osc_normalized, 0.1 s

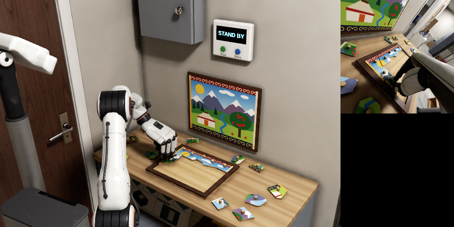R 622 138 43, 0 -5 -100, 4 -100 5, 0, tips 22 53 177, 23 81 178, 9 63 91, -14 60 82, -31 58 74. Base. Camera -583 -567 952, 78 44 -45, 47 -88 -5

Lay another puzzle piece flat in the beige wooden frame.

[0.009, 0.006, -0.003, 0.000, 0.000, 0.000, 1.00, 0.000, 0.000, 0.000, 0.000, 0.000, 0.000, 0.000, 0.000, 0.000, 0.000, 0.000, 0.000, 0.000, 0.000, 0.000, 0.000, 0.000, 0.000]
